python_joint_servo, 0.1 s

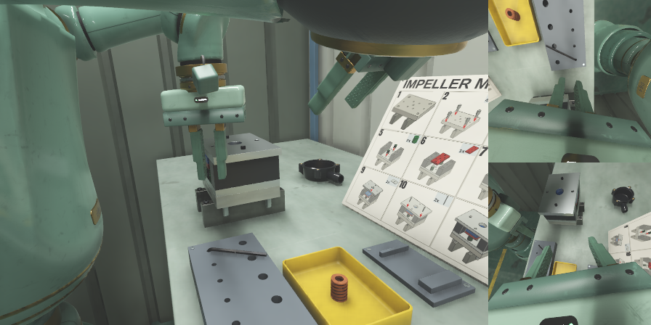R joints 85 40 -67 84 -92 101 84, 510 -117 248, -23 67 -71, 95 32 0, 70. L joints 111 0 -104 108 123 -87 20, 334 -58 157, 0 0 -100, -94 35 0, 19. Torso joints 306. Base. Camera 265 -479 287, 26 92 -27, 95 -29 -7
right.servo_j([1.489, 0.693, -1.176, 1.468, -1.605, 1.767, 1.462])
right.gripper.move(0.070)
left.servo_j([1.933, 0.008, -1.813, 1.892, 2.153, -1.524, 0.356])
left.gripper.move(0.019)
torso.move(0.306)
base.move(0.000, 0.000, 0.000)

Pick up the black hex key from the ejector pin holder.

left.servo_j([1.933, -0.025, -1.848, 1.879, 2.127, -1.474, 0.499])
